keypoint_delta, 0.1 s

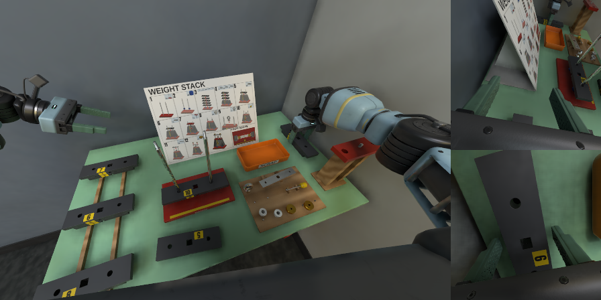R 340 491 502, 0 100 0, -95 0 -30, 74. L -390 303 386, 83 48 29, 33 0 -94, 74. Base. Head -7 49. Camera 517, 0 75 66, 100 0 0

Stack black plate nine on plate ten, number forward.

R500500500462500488538500512 L500500500
